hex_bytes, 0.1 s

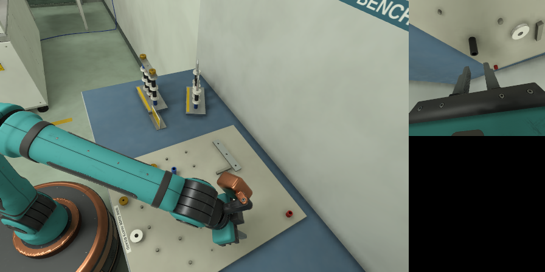R 161 609 200, 62 78 3, -5 0 100, 29. Base. Camera 701, 7 75 65, 100 -10 0

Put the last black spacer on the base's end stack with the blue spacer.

8357F9834800800800BDA800800800
